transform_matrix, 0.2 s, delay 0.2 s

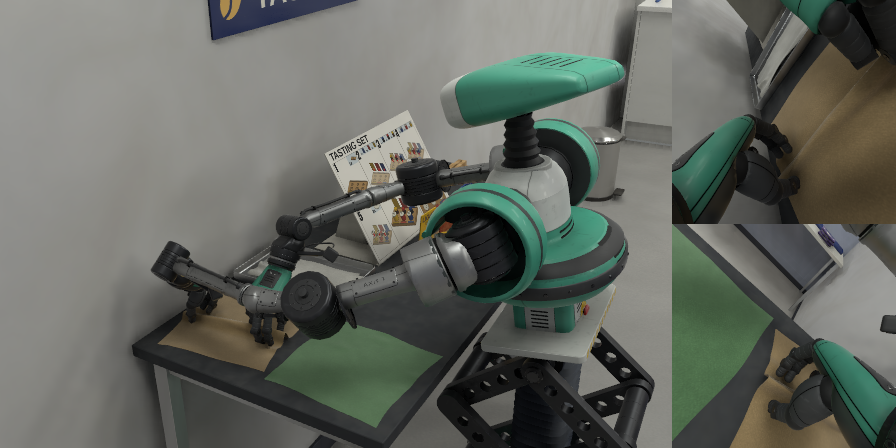R 483 221 836, 5 0 -100, 1 100 0, 32, tips 15 24 125, 24 70 125, 6 70 125, -10 40 66, -21 39 60. L 672 225 837, 31 -4 -95, 2 100 -4, 31, tips 15 -24 125, 23 -69 125, 6 -70 125, -10 -40 66, -21 -39 59. Base. Camera -283 1263 1676, 46 -78 -42, -87 -49 -3
right matrix: -0.999 0.010 0.045 0.483 0.010 1.000 -0.003 0.221 -0.045 -0.003 -0.999 0.836; gripper: 0.032; thumb: 0.015 0.024 0.125; index: 0.024 0.070 0.125; middle: 0.006 0.070 0.125; ring: -0.010 0.040 0.066; little: -0.021 0.039 0.060
left matrix: -0.950 0.016 0.311 0.672 0.004 0.999 -0.040 0.225 -0.311 -0.037 -0.950 0.837; gripper: 0.031; thumb: 0.015 -0.024 0.125; index: 0.023 -0.069 0.125; middle: 0.006 -0.070 0.125; ring: -0.010 -0.040 0.066; little: -0.021 -0.039 0.059
base: 0.000 0.000 0.000

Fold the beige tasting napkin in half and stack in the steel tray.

right matrix: -0.999 0.010 0.045 0.484 0.010 1.000 -0.003 0.221 -0.045 -0.003 -0.999 0.836; gripper: 0.026; thumb: 0.015 0.030 0.125; index: 0.024 0.065 0.125; middle: 0.006 0.065 0.125; ring: -0.010 0.040 0.067
left matrix: -0.950 0.016 0.310 0.673 0.004 0.999 -0.038 0.225 -0.311 -0.035 -0.950 0.835; gripper: 0.026; thumb: 0.015 -0.031 0.124; index: 0.024 -0.066 0.125; middle: 0.006 -0.066 0.125; ring: -0.010 -0.040 0.067
